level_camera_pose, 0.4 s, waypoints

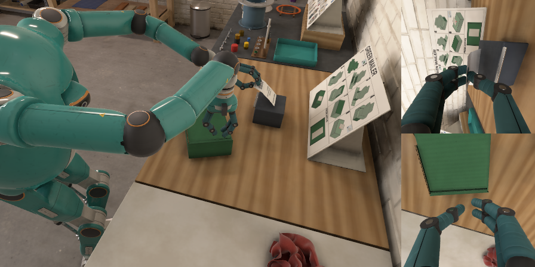R 68 606 639, 0 100 0, 99 0 12, 12, tips 0 -15 145, 12 14 146, -12 14 147. L 220 592 891, 91 30 -28, -29 95 9, 0, tips 0 6 143, 12 -7 145, -12 -7 145. Base. Camera 742, 1 70 72, 100 -1 0
R517652410500600500599500512012t500500500i500500500m500500500 L555648473591530472471595509000t500500500i500500500m500500500 B500500500

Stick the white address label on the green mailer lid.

L553646473592526472475597507000t500492496i500508496m500508496
